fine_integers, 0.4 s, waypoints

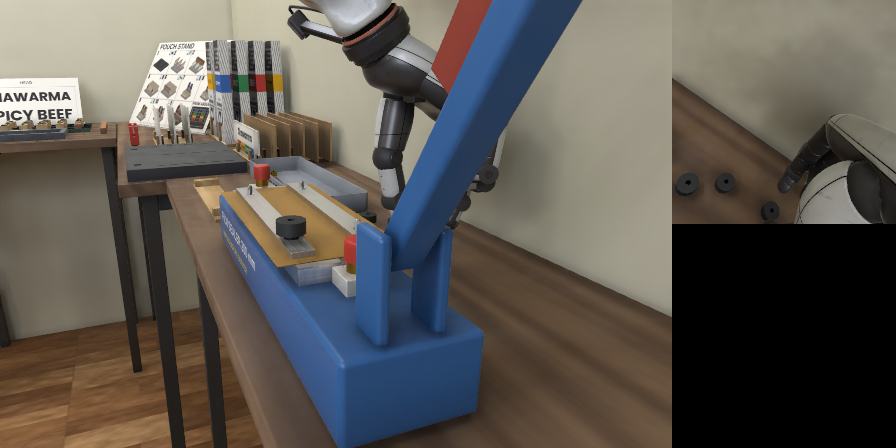R 718 -44 39, 0 0 -100, 100 -2 0, 20, tips 21 38 176, 22 96 178, 9 62 105, -14 57 94, -30 56 85. Base. Camera 411 -507 205, 37 88 -31, 92 -39 0
71826,-4357,3932,-22457,-21941,52,1951,2102,3788,17625,2150,9565,17795,906,6173,10514,-1398,5706,9379,-2995,5562,8475,0,0,0

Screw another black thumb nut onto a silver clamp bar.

71770,-4437,2054,-22490,-21942,-4,1909,2045,3838,17627,2146,9457,17779,894,6194,10549,-1403,5723,9328,-2969,5564,8477,0,-6,-2
